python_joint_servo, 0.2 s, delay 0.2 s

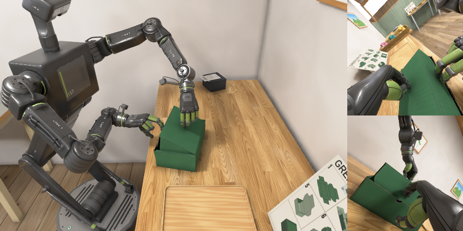R joints 56 14 -104 117 -30 -102 96, 432 40 890, 70 7 -71, 71 7 70, 60, tips 15 9 124, 24 84 125, 6 84 125, -10 40 66, -21 39 59. L joints 110 26 -133 81 -20 28 119, 560 63 936, 4 -11 -99, -36 93 -12, 0, tips 15 -56 117, 23 -49 123, 5 -43 117, -10 -40 66, -21 -39 59. Torso joints 406. Base. Camera 827 -749 1543, -30 78 -55, 94 34 -5
right.servo_j([0.982, 0.250, -1.821, 2.037, -0.525, -1.772, 1.670])
right.gripper.move(0.060)
right.move_thumb(0.015, 0.009, 0.124)
right.move_index(0.024, 0.084, 0.125)
right.move_middle(0.006, 0.084, 0.125)
right.move_ring(-0.010, 0.040, 0.066)
right.move_little(-0.021, 0.039, 0.059)
left.servo_j([1.919, 0.452, -2.327, 1.413, -0.350, 0.486, 2.078])
left.gripper.move(0.000)
left.move_thumb(0.015, -0.056, 0.117)
left.move_index(0.023, -0.049, 0.123)
left.move_middle(0.005, -0.043, 0.117)
left.move_ring(-0.010, -0.040, 0.066)
left.move_little(-0.021, -0.039, 0.059)
torso.move(0.406)
base.move(0.000, 0.000, 0.000)

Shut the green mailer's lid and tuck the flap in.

right.servo_j([0.970, 0.246, -1.831, 2.017, -0.543, -1.766, 1.679])
right.gripper.move(0.062)
right.move_index(0.024, 0.087, 0.125)
left.servo_j([1.915, 0.455, -2.330, 1.425, -0.353, 0.472, 2.076])
left.gripper.move(0.007)
left.move_thumb(0.015, -0.036, 0.125)
left.move_index(0.024, -0.058, 0.125)
left.move_middle(0.006, -0.058, 0.126)
